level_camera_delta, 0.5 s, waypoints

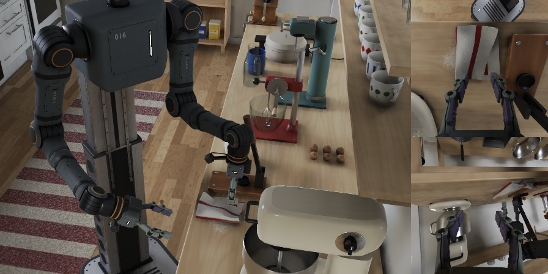R -100 1073 1088, 87 48 11, -3 -17 98, 70. L 103 1103 1258, -6 100 1, 15 0 99, 50. Camera 2078, 1 57 82, 100 -1 0

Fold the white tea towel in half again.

R500500499500500500500 L500507517502500496500
